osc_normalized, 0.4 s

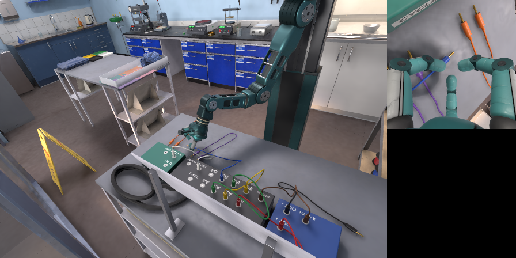R 501 -294 858, -1 -51 -86, -87 -42 26, 24, tips 0 -20 136, 18 10 136, -17 10 136. Base. Camera 1043 224 1503, -59 -54 -60, -59 79 -12

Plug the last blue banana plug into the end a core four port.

[0.014, -0.011, -0.049, 0.000, 0.000, 0.000, 0.68, 0.000, 0.000, 0.000, 0.000, 0.000, 0.000, 0.000, 0.000, 0.000, 0.000, 0.000, 0.000]
